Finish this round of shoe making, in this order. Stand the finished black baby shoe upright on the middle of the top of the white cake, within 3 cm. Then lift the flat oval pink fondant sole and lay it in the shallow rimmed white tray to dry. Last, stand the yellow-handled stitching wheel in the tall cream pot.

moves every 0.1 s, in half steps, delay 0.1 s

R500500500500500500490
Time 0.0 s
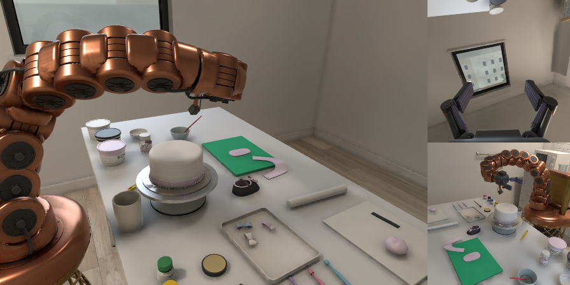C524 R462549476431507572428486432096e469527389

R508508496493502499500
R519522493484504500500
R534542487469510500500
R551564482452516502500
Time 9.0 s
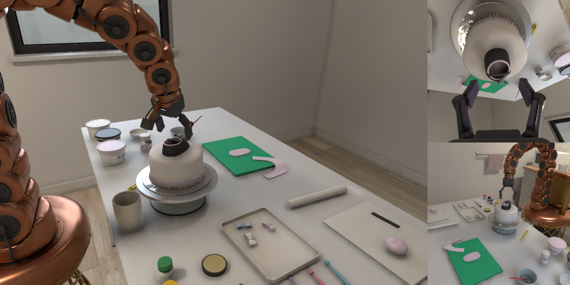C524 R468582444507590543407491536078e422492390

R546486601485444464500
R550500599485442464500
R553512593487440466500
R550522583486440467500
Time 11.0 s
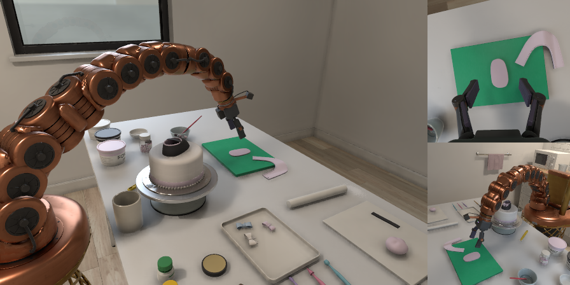C524 R520614520535592519538504408078e458538467

R509512505
hold
hold
hold
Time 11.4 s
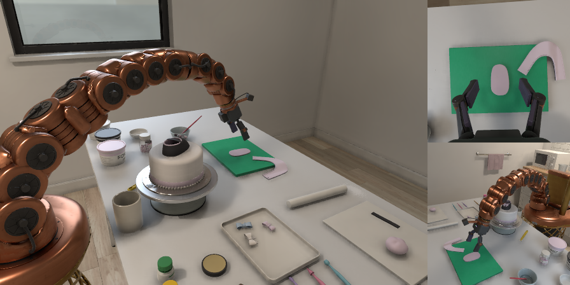C524 R522617522538591519544500410078e459541469

hold
hold
R512512505500500500460
R526526509
R544542516
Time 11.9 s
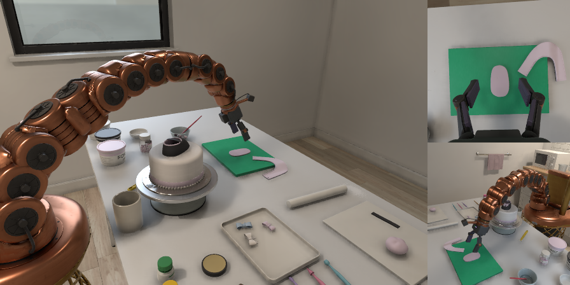C524 R525620523537591518544500410070e461545470

R553546521
R546554517
R531548510
R509536502501500498500
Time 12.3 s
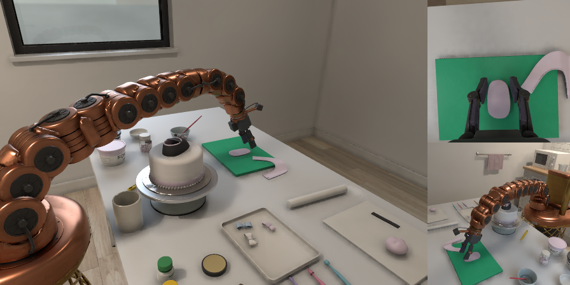C524 R533629526537591518544500410040e467558473

R489526494
R466512485500500500500
R449506473
R443502471497500503500
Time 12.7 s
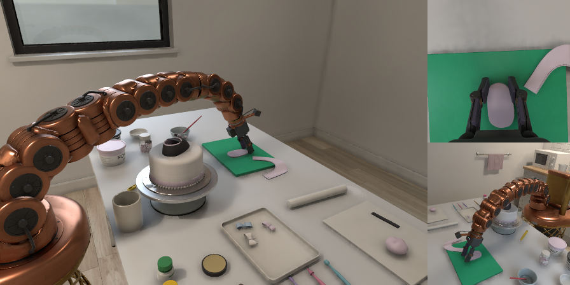C524 R529633524538591519544500410038e466559473

R443502471
R443502471496500505500
R443502471
R445502472498500506500
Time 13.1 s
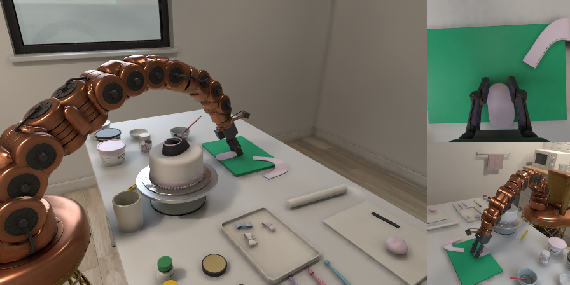C524 R517634518537591518544500410038e459547469

R446502474498500506500
R454502477496500505500
R464502483496500505500
R479502491
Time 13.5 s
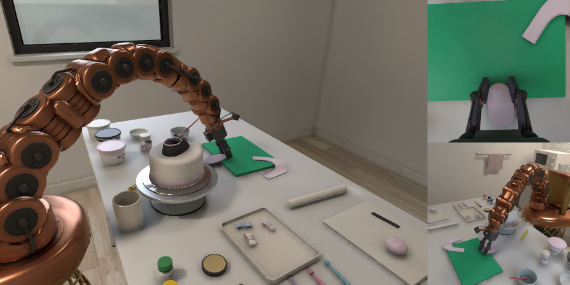C524 R507634513535592517544500410038e453540466

hold
hold
hold
R502500501500500500532
hold
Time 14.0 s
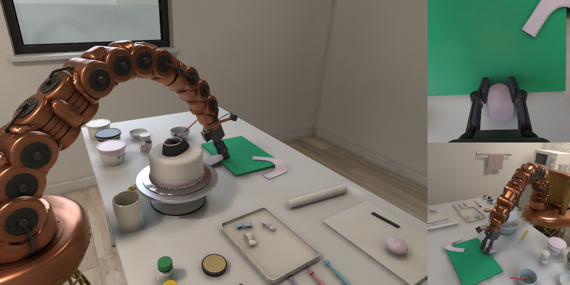C524 R505634512534593517544500410038e452539466

hold
hold
hold
hold
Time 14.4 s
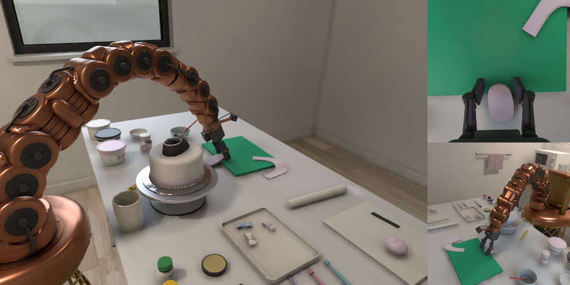C524 R505634512534593517544500410061e452539466

hold
hold
R493500496499498502500
R482502487497496503500
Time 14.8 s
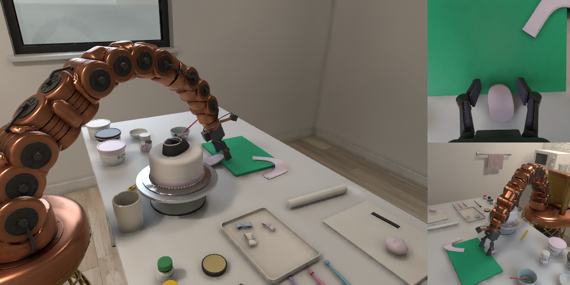C524 R505634512534593517544500410070e452539466

R468504479498494506500
R457508470495490509500
R461512472495490509500
R476518482
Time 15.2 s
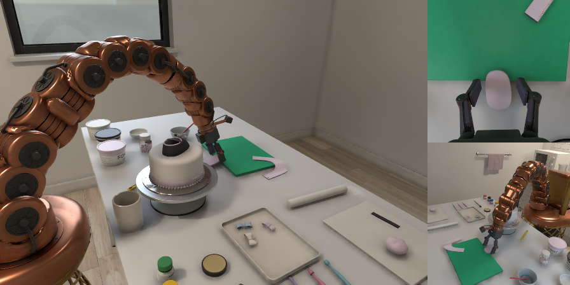C524 R498635507529594516549500413070e450537463

R489514494
R497508497499500502500
hold
R500500500
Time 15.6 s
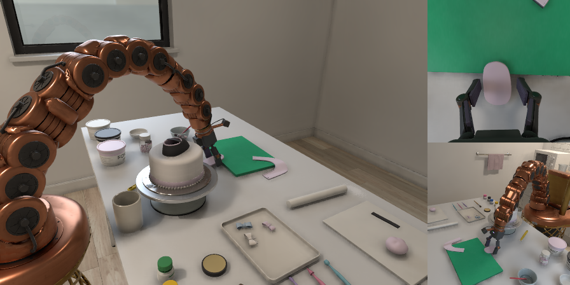C524 R496637506527595516550500414070e450537463

hold
R500500500500500500476
hold
hold
hold
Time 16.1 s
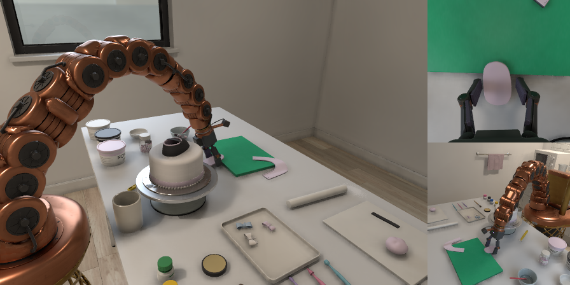C524 R496637506527595516550500414063e450537463

hold
hold
R500498500
R500492500
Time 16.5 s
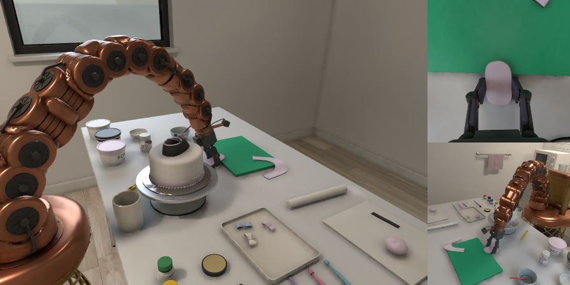C524 R496637506527595516550500414048e450537463

R500486500
R500474500
R500466500
R500464500
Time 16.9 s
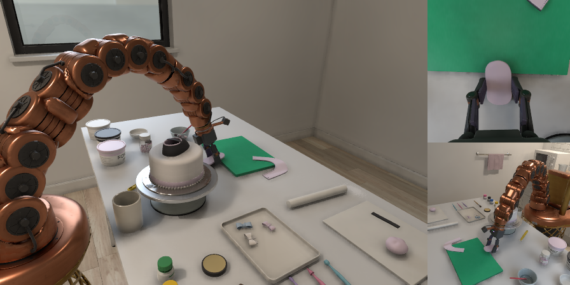C524 R496635506527595516550500414047e449535462

R500472500
R500484500
hold
hold
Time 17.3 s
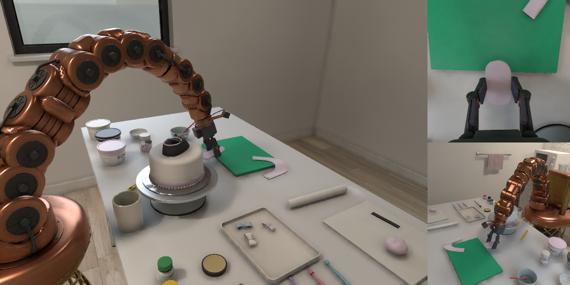C524 R496628506527595516550500414047e448531460

hold
hold
R508494491
R517486480499500502500
R530478467
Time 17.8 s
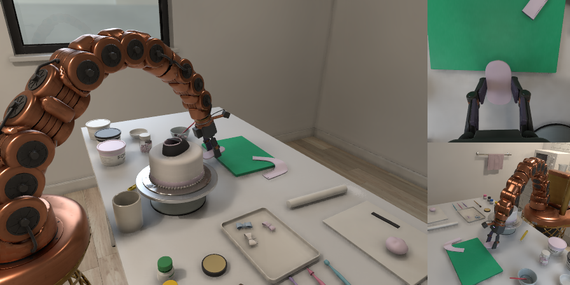C524 R496628505527595516550500414046e448531460

R539474457499500502500
R553470443499500504500
R562470432498500506500
R565476422495500506500
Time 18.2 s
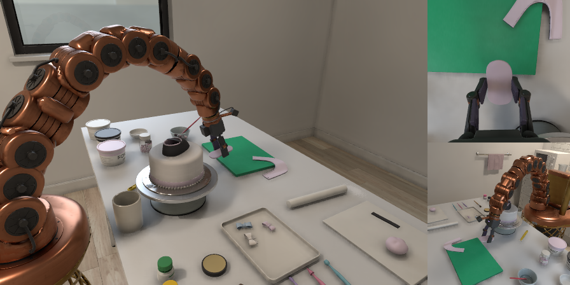C524 R504623496525596515550500414046e454528452

R562484413495502506500
R560488409496502505500
R554490404496500505500
R543494401496500505500
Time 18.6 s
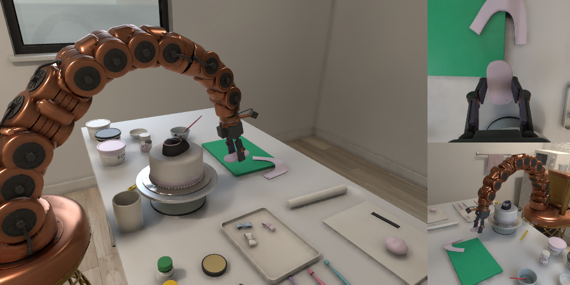C524 R517619478521597513550501413046e464526439

R537496399496502505500
R532498396
R528498394499500502500
R524498393499500502500
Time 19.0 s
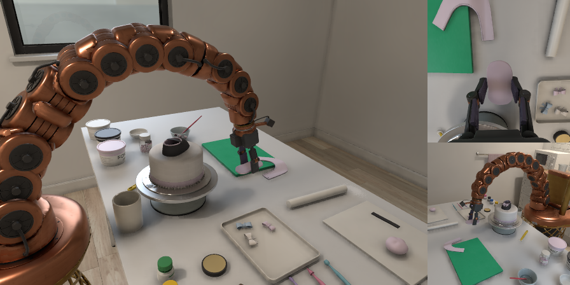C524 R525618457518598511549500413046e471525424

R521502393497500503500
R517504392
R514506392497500503500e511506418
R511508392497500503500
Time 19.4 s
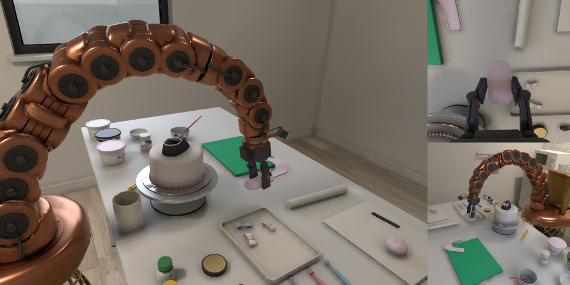C524 R530618434517598510550501413046e474524407

R513512394497500503500
R514516392496500505500
R514520395496500505500
R515524398495502506500
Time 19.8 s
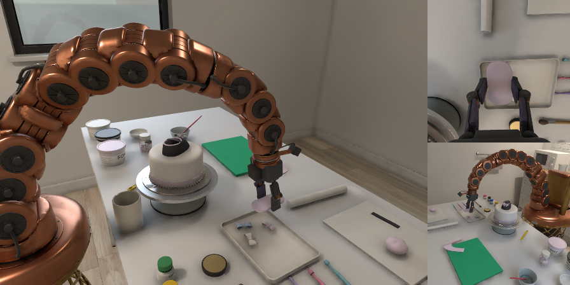C524 R533621412514599509550501413046e476526390

R514528402495502506500
R512532419495500503500
R510534438495500503500
R507532464
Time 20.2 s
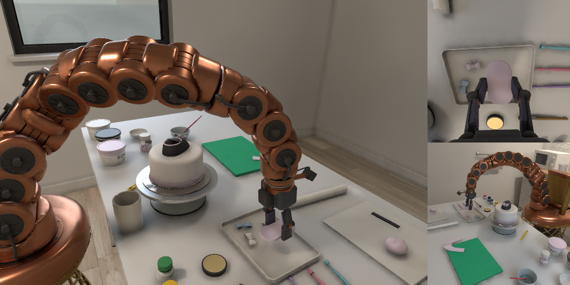C524 R535627391510599507549501413046e479532379

R505530481
R502526494
R501524498
R500522500
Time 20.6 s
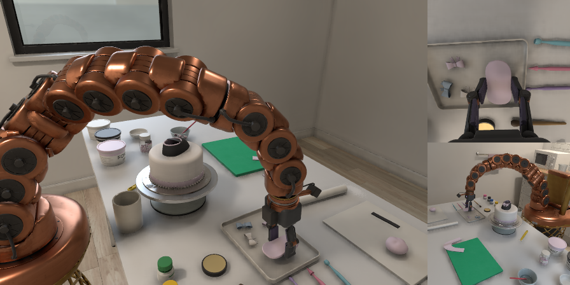C524 R537634386509599505549500413046e482537377

R497518500
R497510500
R499504502
hold
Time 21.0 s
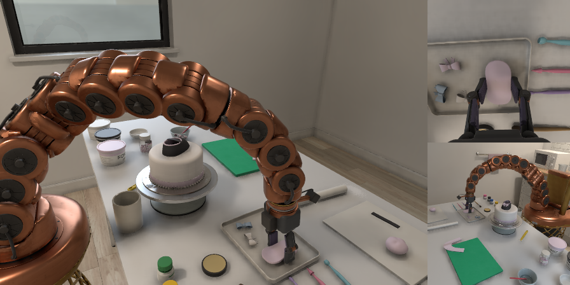C524 R536637386510599505549500413046e483539377

hold
hold
R500500500500500500513
hold
hold
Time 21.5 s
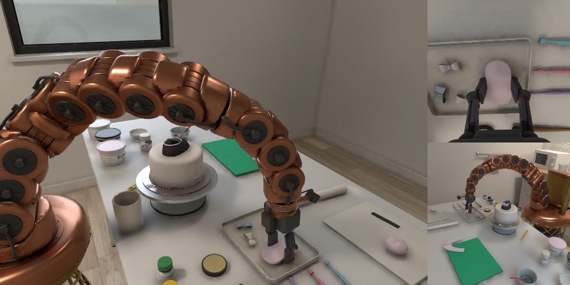C524 R536637386510599505549500413049e483539377

hold
hold
hold
R498490499
R498474499
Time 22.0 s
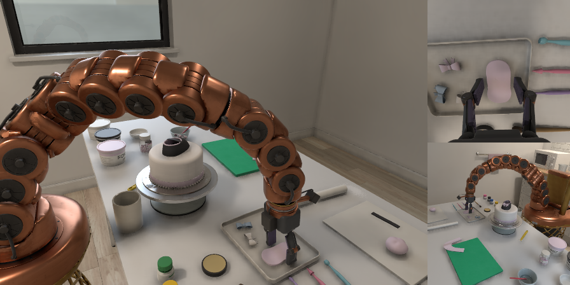C524 R536637386509599505549500413059e482538377

R492460516497498503500
R478452549492496506500
R466448581490492509500
R457446602488488511500
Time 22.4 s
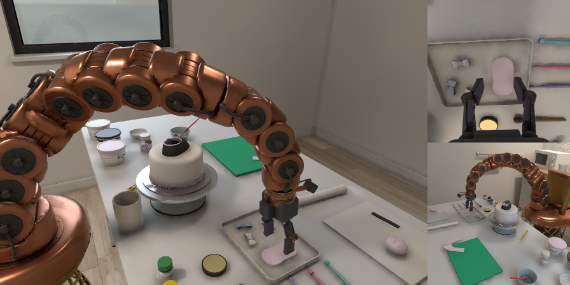C524 R534630390507600503550499414059e481533380

R454448612487486513500
R453452619487488513500
R452456621490488512500
R447458623490488512500
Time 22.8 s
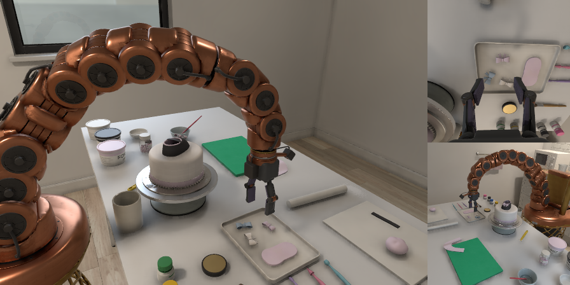C524 R525619413500600494558495419059e477524401

R443462622491486511500
R443466622491486511500
R437470619493488512500
R432478620493488512500
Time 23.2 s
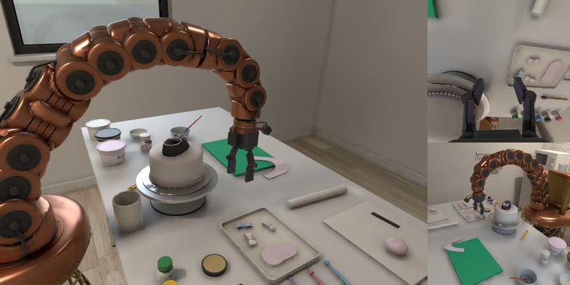C524 R513611437494599486566494425059e471520422

R421484614493488512500
R418490611492488509500
R409496604494488511500
R401504597493488512500
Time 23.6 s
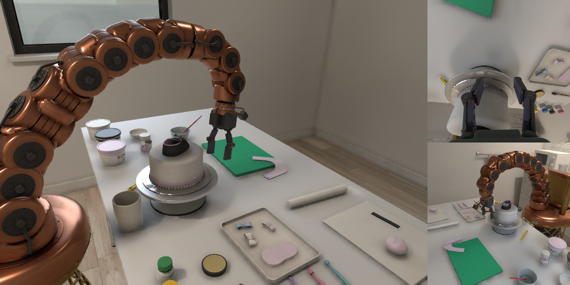C524 R497607461488597480572494431059e462521442

R393510582491490514500
R384514570490490512500
R377518554489492514500
R371526536489494517500
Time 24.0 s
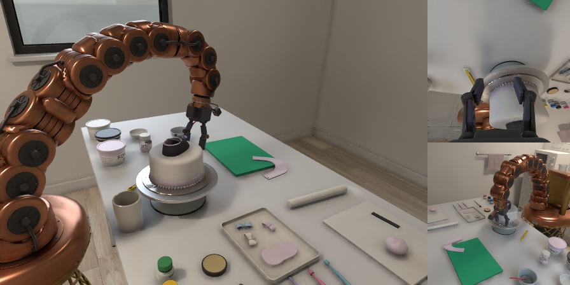C524 R476609479482594472578496437059e451523458

R379532514489496517500
R399536494490498515500
R426538486491500511500
R459534487495500506500
